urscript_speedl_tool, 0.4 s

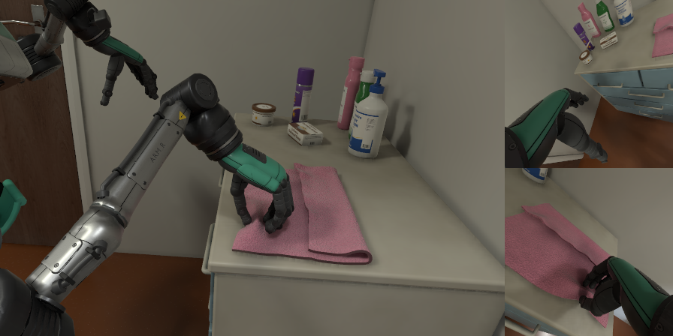R 38 324 505, 5 100 0, 100 -5 1, 19, tips 15 26 124, 21 59 125, 4 62 125, -12 61 121, -28 62 109. L -256 229 816, 0 100 0, -71 0 -70, 96, tips 15 12 123, 21 -106 124, 4 -106 125, -13 -107 122, -28 -104 102. Camera 494, 3 43 90, 100 -8 0

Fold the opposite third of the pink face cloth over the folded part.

speedl(in_tool([-0.001, 0.013, 0.001, 0.00, 0.00, 0.00]), a=5) # right
rq_move(240) # right
set_thumb([-0.001, 0.014, 0.000]) # right
set_index([0.000, -0.017, 0.001]) # right
set_middle([0.000, -0.014, 0.000]) # right
set_ring([0.000, -0.015, 0.000]) # right
set_little([0.002, -0.019, 0.000]) # right
speedl(in_tool([0.000, 0.000, 0.000, 0.00, 0.00, 0.00]), a=5) # left
rq_move(0) # left
set_thumb([0.000, 0.000, 0.000]) # left
set_index([0.000, 0.000, 0.000]) # left
set_middle([0.000, 0.000, 0.000]) # left
set_ring([0.000, 0.000, 0.000]) # left
set_little([0.000, 0.000, 0.000]) # left
